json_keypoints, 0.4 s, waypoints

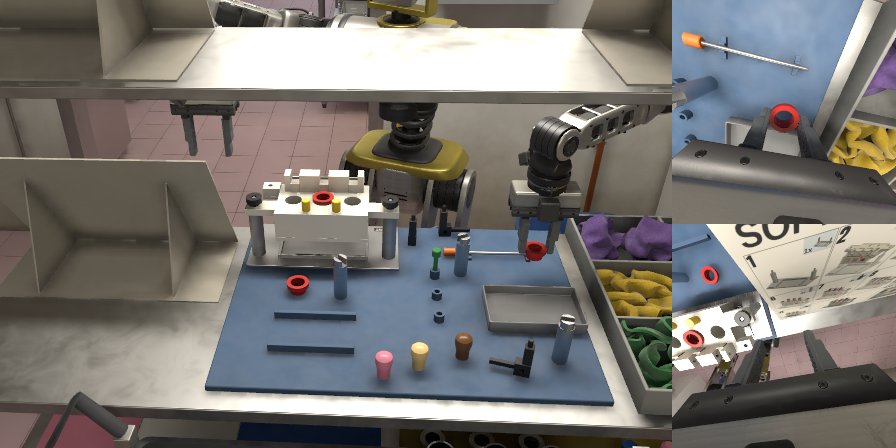R 491 -201 1111, 0 0 -100, 34 -94 0, 54. L 355 374 964, 0 0 -100, -34 94 0, 37. Base. Camera 1380 448 1637, -77 -35 -54, -40 91 -2
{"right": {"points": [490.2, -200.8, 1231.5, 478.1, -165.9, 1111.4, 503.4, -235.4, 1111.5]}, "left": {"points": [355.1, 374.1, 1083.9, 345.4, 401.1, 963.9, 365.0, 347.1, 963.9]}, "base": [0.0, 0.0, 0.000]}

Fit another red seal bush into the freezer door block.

{"right": {"points": [490.2, -201.1, 1231.3, 478.1, -166.2, 1111.3, 503.4, -235.7, 1111.3]}, "left": {"points": [366.8, 312.4, 1179.3, 357.9, 336.5, 1059.3, 375.6, 288.0, 1059.4]}}
